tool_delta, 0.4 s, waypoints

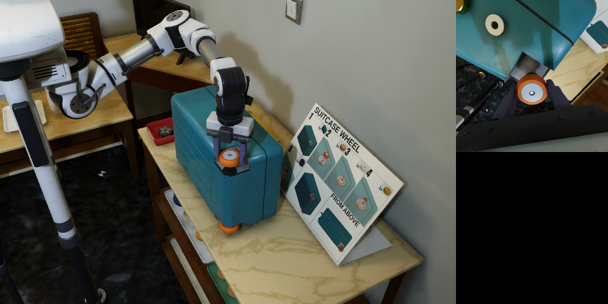R 6 716 886, 0 100 0, 95 0 -31, 57. Base. Camera 1006, 0 62 78, 100 0 0

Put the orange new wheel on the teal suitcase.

R499498500500500500490
